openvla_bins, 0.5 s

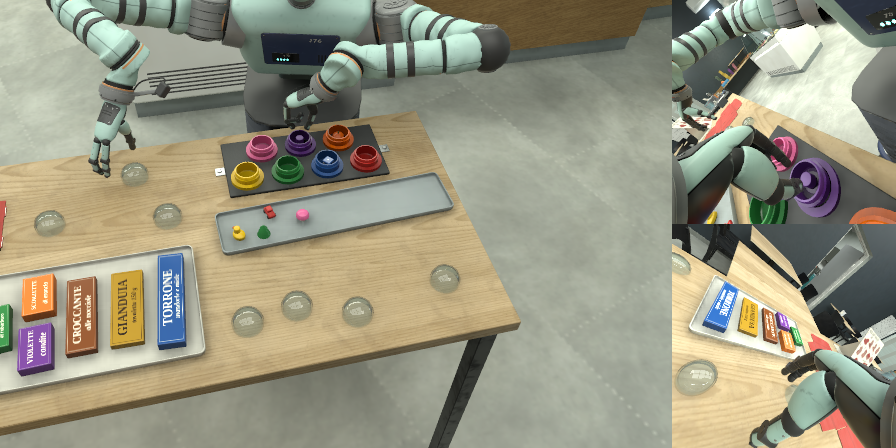R -429 -130 1267, -3 65 76, -44 67 -60, 71, tips 13 -3 105, 18 81 106, 4 81 105. L -82 -221 1443, -4 65 76, 100 3 2, 9, tips 13 -24 104, 13 -55 105, 5 -36 62. Base. Camera 1822, 3 -65 -76

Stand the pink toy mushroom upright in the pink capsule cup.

128 128 128 128 128 128 226 128 128 128 128 128 128 128 128 128 129 128 123 128 128 128 46 128 131 128 128 124 128 128 128 128 128 128 128
